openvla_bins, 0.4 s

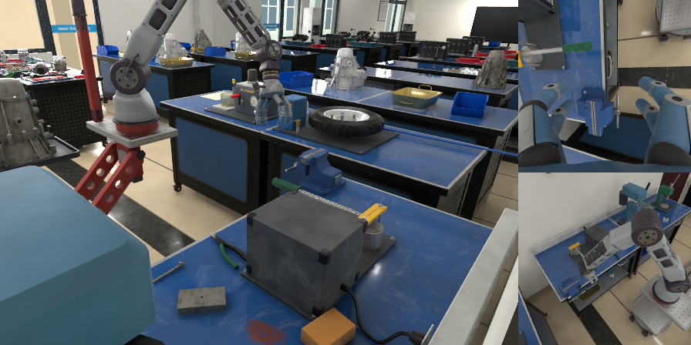R 54 -196 1327, 7 100 6, -70 1 71, 99, tips 18 -58 147, 18 57 147, -18 57 147, -18 -57 147. Camera 1456, 2 -91 -41

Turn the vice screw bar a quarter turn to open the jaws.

147 164 192 64 143 84 150 128 135 128 128 118 128 128 118 128 128 138 128
